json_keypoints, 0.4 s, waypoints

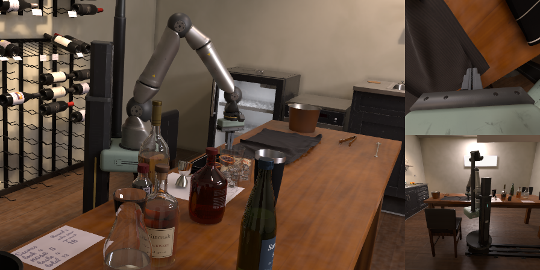R 425 -18 783, 1 1 -100, -91 -41 -1, 2. Base. Camera 69 -2072 1331, 11 97 -24, 99 -10 8
{"arm": {"points": [423.6, -18.8, 903.2, 434.9, -13.5, 783.4, 415.2, -22.2, 783.0]}, "base": [0.0, 0.0, 0.000]}

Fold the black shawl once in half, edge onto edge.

{"arm": {"points": [413.8, -24.6, 903.2, 424.9, -19.4, 783.3, 405.2, -28.4, 783.1]}, "base": [0.0, 0.1, 0.000]}
